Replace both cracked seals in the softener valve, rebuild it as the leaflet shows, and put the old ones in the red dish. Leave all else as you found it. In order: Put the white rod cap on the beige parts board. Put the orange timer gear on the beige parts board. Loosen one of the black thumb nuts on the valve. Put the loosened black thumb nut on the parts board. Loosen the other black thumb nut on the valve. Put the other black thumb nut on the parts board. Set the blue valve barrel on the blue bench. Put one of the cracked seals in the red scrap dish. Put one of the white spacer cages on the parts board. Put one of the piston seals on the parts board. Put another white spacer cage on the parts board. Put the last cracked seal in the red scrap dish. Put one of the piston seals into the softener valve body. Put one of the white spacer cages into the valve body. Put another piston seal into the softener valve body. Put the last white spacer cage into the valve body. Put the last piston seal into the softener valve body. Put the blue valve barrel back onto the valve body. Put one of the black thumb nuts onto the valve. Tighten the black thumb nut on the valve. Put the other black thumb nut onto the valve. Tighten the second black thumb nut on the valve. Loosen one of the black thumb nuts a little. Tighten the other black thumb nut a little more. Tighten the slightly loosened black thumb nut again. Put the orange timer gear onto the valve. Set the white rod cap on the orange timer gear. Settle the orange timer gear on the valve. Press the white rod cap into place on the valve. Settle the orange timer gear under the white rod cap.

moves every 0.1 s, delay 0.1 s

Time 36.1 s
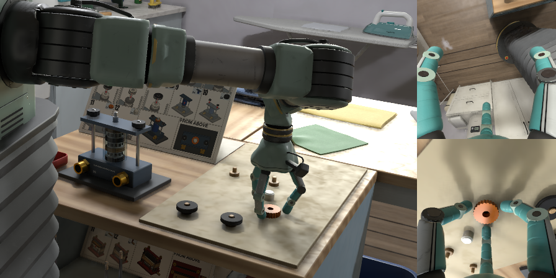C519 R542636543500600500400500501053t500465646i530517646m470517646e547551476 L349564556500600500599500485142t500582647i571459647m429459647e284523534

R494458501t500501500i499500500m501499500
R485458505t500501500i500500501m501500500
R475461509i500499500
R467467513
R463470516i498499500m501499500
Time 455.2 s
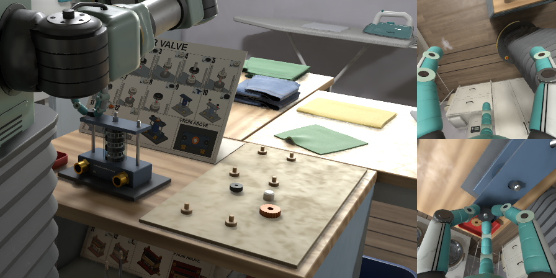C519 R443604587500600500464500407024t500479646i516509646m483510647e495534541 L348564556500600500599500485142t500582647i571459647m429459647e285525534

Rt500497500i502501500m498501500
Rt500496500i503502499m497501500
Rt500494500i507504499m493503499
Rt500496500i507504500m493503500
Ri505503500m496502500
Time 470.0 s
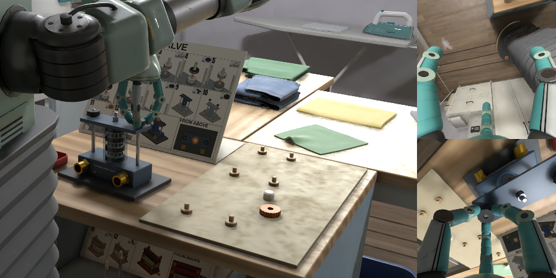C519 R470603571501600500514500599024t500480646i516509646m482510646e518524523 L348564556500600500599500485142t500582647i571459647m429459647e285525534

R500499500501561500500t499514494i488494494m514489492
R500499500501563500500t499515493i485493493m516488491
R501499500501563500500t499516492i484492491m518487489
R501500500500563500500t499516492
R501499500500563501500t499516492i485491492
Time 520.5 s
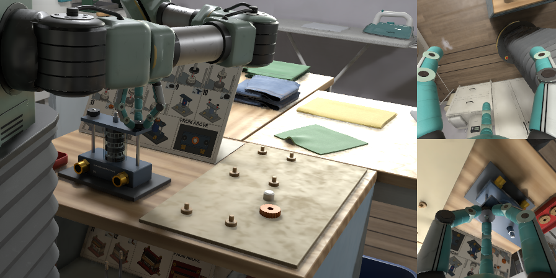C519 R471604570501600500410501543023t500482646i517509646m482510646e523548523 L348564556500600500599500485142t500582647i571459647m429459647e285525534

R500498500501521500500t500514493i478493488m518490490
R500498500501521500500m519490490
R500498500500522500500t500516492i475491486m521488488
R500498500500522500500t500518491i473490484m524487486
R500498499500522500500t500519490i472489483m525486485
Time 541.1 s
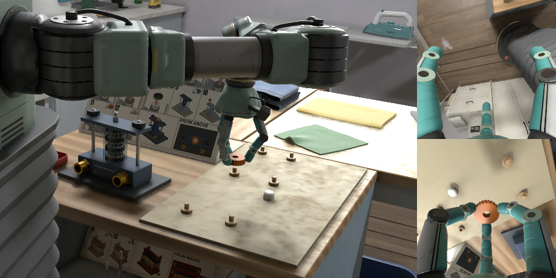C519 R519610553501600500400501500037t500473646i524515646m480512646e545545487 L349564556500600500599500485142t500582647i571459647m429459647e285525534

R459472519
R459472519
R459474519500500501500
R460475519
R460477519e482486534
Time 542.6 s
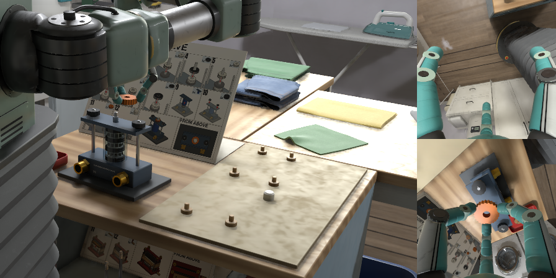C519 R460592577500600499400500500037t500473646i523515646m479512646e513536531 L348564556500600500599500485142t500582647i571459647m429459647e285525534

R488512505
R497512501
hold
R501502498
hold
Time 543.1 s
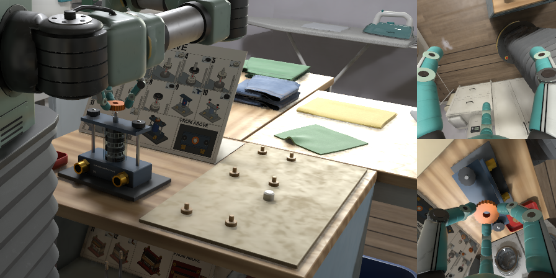C519 R456596579500600500400500500037t500473646i523515646m479512646e510539533 L348564556500600500599500485142t500582647i571459647m429459647e285525534

hold
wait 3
R502499498
hold
R502499498
hold
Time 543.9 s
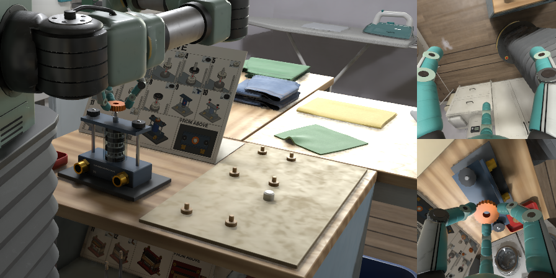C519 R457597579500600500400500500037t500473646i523515646m479512646e510539533 L348564556500600500599500485142t500582647i571459647m429459647e285525534

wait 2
R500500499
R500501499
R500503499
R500503499t500515495i484489493m514493494
R500503498
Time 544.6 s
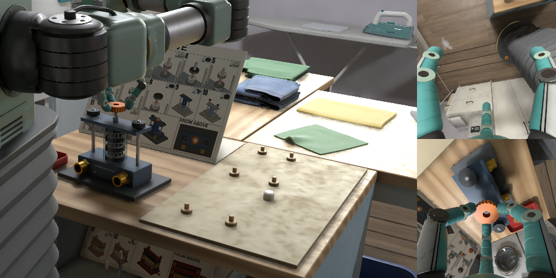C519 R457598579500600500400500500037t500473646i523515646m479512646e510539533 L348564556500600500599500485142t500582647i571459647m429459647e285525534

R500503498
R500503498
R501503499
hold
hold
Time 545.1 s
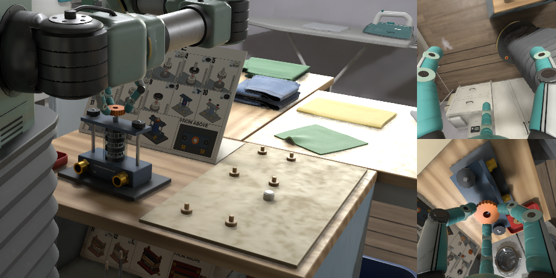C519 R457599579500600500400500500037t500473646i524515647m480513646e510540533 L348564556500600500599500485142t500582647i571459647m429459647e285525534

R500501498
hold
hold
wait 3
R501498499
R501499500
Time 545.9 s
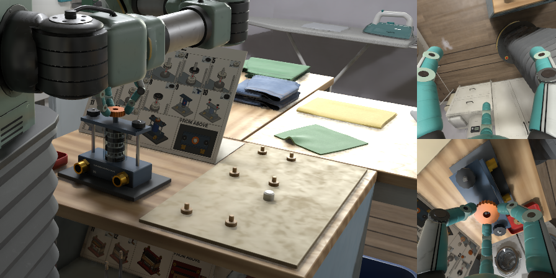C519 R457600579500600500400500500037t500473646i523515647m480513646e510541533 L348564556500600500599500485142t500582647i571459647m429459647e285525534

hold
R501500500
R501502499
R501503499
R501503498
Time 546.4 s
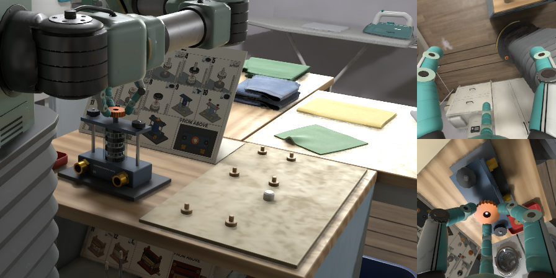C519 R457601579500600500400500500037t500473646i524515647m480513646e510541533 L348564556500600500599500485142t500582647i571459647m429459647e285525534

R501502498
R501502498
hold
R500502499t500514494m513491494
R500504499
R500505499
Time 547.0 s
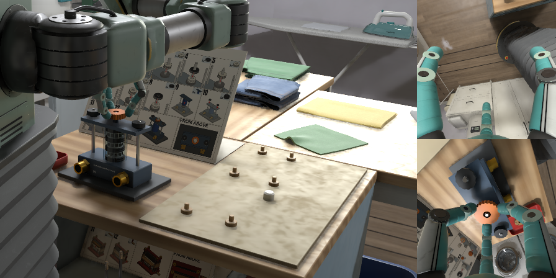C519 R457601579500600500400500500037t500473646i524515647m480513646e510542533 L348564556500600500599500485142t500582647i571459647m429459647e285525534

R501499499
hold
hold
hold
R500499498
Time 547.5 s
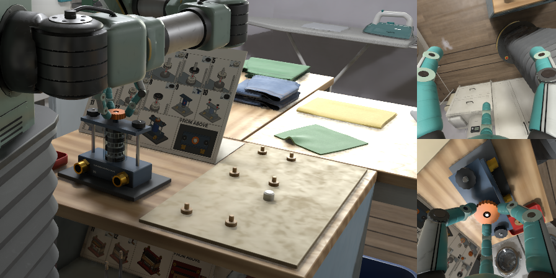C519 R457601579500600500400500500036t500473646i524515647m480512646e510542533 L348564556500600500599500485142t500582647i571459647m429459647e285525534

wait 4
R501498499
hold
R501497498
R500497497
hold
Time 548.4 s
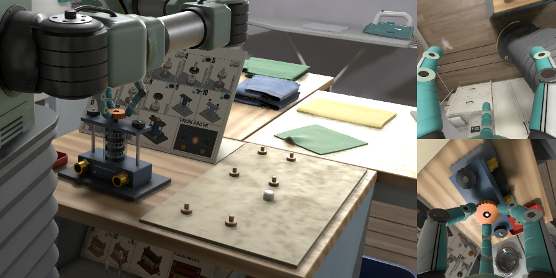C519 R457601579500600500400500500037t500473646i523515647m479512646e511541533 L348564556500600500599500485142t500582647i571459647m429459647e285525534

R500499498
hold
R500500498
R500501498
hold
R501501498
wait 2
R500499499
hold
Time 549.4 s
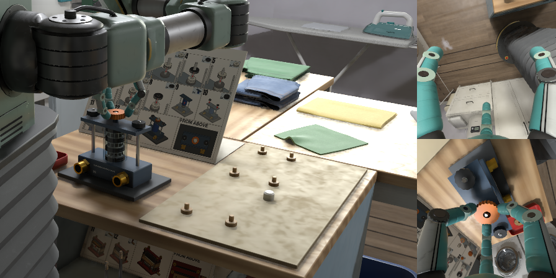C519 R457601579500600500400500500037t500473646i523516647m479512646e511542533 L348564556500600500599500485142t500582647i571459647m429459647e285525534

R501499499
hold
R501500499i485488493m514493494
R501501499
R500501499
R500500500
R500499501
R501498501
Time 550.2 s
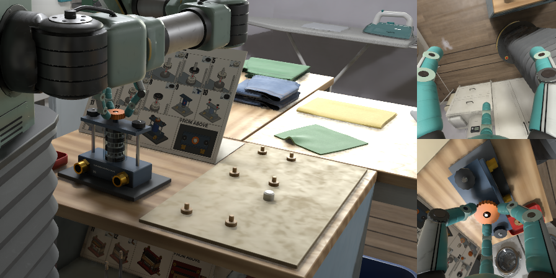C519 R457601579500600500400500500037t500473646i524515647m480513646e510542533 L348564556500600500599500485142t500582647i571459647m429459647e285525534

hold
R501497499
R502497498
hold
R501499498
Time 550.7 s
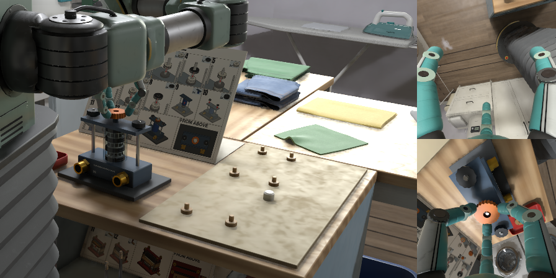C519 R457601580500600500400500500037t500473646i524515647m480513646e510541533 L348564556500600500599500485142t500582647i571459647m429459647e285525534

R501500499
R500501499
R500501499
R500501499
R500501498m513491494
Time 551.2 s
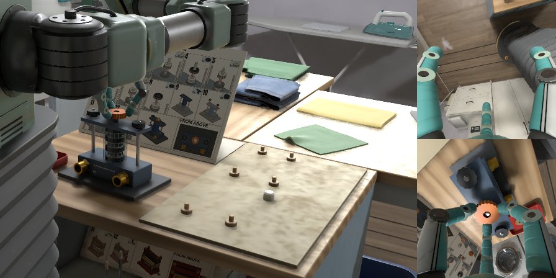C519 R457601580500600500400500500037t500473646i524515647m480513646e510542533 L348564556500600500599500485142t500582647i571459647m429459647e285525534

hold
R501499497
hold
R501499497
R501497496
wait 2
R500497497
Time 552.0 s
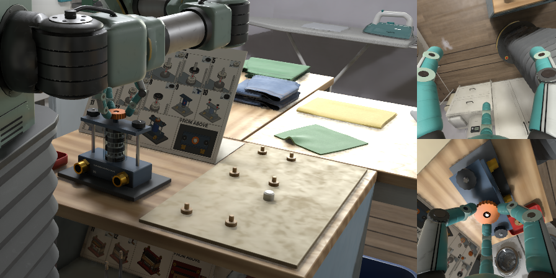C519 R457601579500600500400500500037t500473646i523516647m479513646e511542533 L348564556500600500599500485142t500582647i571459647m429459647e285525534

hold
R500498498
R500500498
hold
R500501498
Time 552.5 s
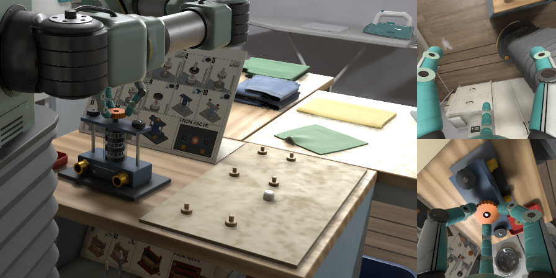C519 R457601579500600500400500500037t500473646i523516647m479513646e511542533 L348564556500600500599500485142t500582647i571459647m429459647e285525534

R501501499
R501501499
R501501498
hold
R501499498
R500498498
R500499498
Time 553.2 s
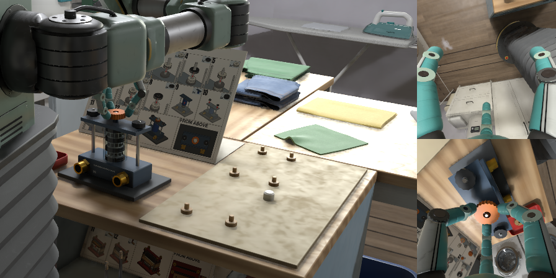C519 R457601579500600500400500500037t500473646i523516647m479513646e511542533 L348564556500600500599500485142t500582647i571459647m429459647e285525534

hold
R500500498
R500501499
hold
R500500498
R498499498
R499499499
R501499500
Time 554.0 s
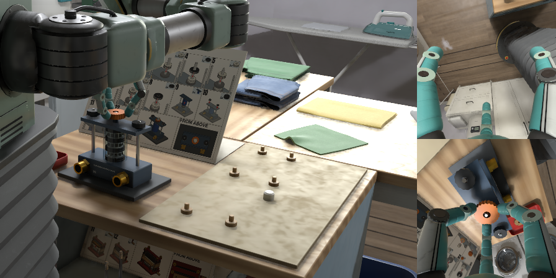C519 R456601579500600500400500500037t500473646i523515647m479512646e510542533 L348564556500600500599500485142t500582647i571459647m429459647e285525534

Rt500515494i485487493m514493494
hold
R501500499
R501501499
R500501498
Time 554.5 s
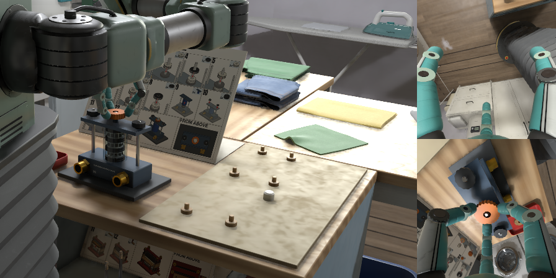C519 R457601579500600500400500500037t500474646i524515647m480513646e510542533 L348564556500600500599500485142t500582647i571459647m429459647e285525534

R499500498
R499499499
R499498500
hold
R499497500
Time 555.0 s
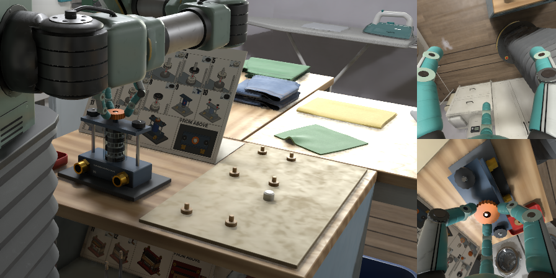C519 R456601579500600500400500500037t500474646i524515647m480513646e510542533 L348564556500600500599500485142t500582647i571459647m429459647e285525534

R500497500
Ri484488493m512491495
R501500499
hold
R501501498
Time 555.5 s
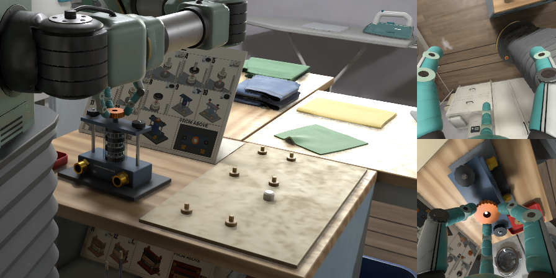C519 R456601580500600500400500500037t500474646i524515647m480513647e510542533 L348564556500600500599500485142t500582647i571459647m429459647e285525534

hold
R500501498
R501501499
R501501498
R501500498
R502499499
R503498499
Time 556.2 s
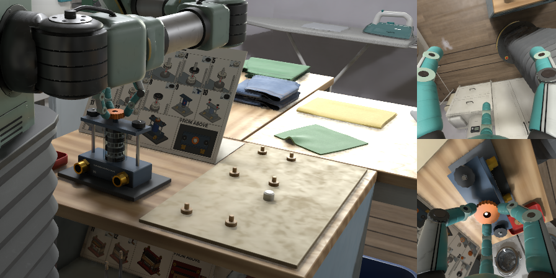C519 R456601580500600500400500500037t500474646i523516647m479513647e510542533 L348564556500600500599500485142t500582647i571459647m429459647e285525534

R503498499
R503497499
hold
R501498499
R500500498
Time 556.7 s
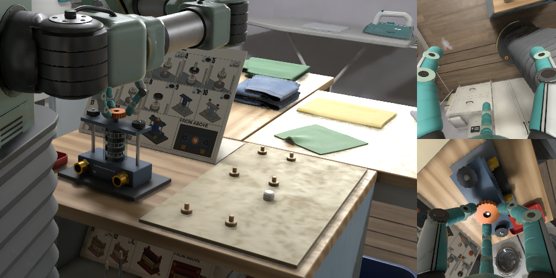C519 R457601580500600500400500500037t500474646i524516647m479513647e510541533 L348564556500600500599500485142t500582647i571459647m429459647e285525534

R499501498
hold
R500501498
hold
R501501499
R500500499i484488492m514492494
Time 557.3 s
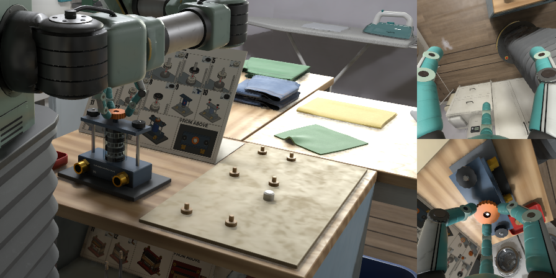C519 R457601580500600500400500500037t500474646i523516647m480513647e510542533 L348564556500600500599500485142t500582647i571459647m429459647e285525534

R502499499
R502499498
R503498498
R502497497
hold
R502497497
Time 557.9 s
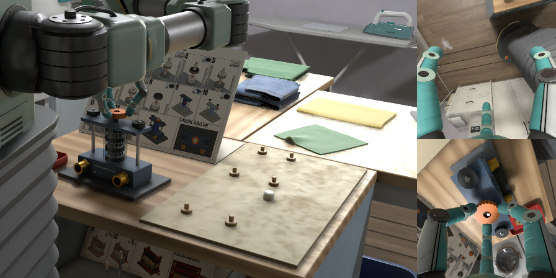C519 R457601579500600500400500500037t500474646i523516647m480513647e511542533 L348564556500600500599500485142t500582647i571459647m429459647e285525534

R501497497
hold
R500499498
R501500499
R501501499
R501501499
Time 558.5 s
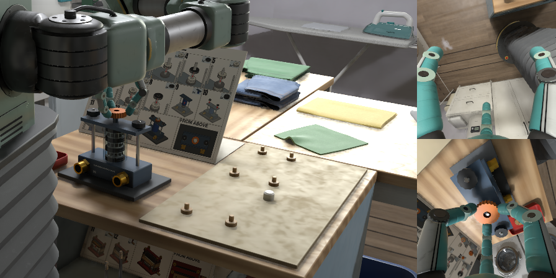C519 R457601579500600500400500500037t500474646i523516647m479513647e511541533 L348564556500600500599500485142t500582647i571459647m429459647e285525534

R501501498
R500501498
R500501498
hold
R501502498
R501501498t499514494i486487493
